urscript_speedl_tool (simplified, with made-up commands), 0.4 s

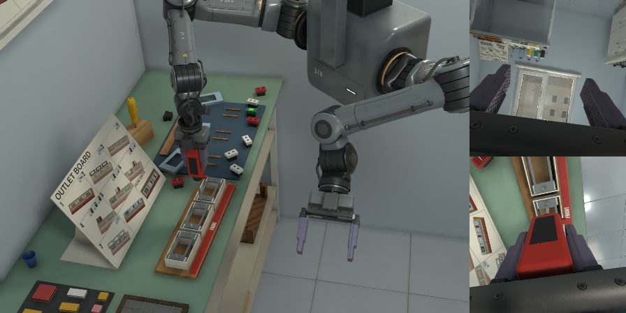R -198 1174 1468, 0 100 -1, 96 0 -29, 46. L 122 983 909, -22 50 -84, 97 0 -25, 94. Base. Camera 1403, -4 62 78, 100 7 0

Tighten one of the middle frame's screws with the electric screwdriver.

right: speedl(in_tool([-0.001, -0.001, 0.023, 0.01, 0.02, 0.00]), a=5)
right: rq_move(155)
left: speedl(in_tool([0.000, 0.000, 0.000, 0.00, 0.00, 0.00]), a=5)
left: rq_move(0)
set_base([0.000, 0.000, 0.000])
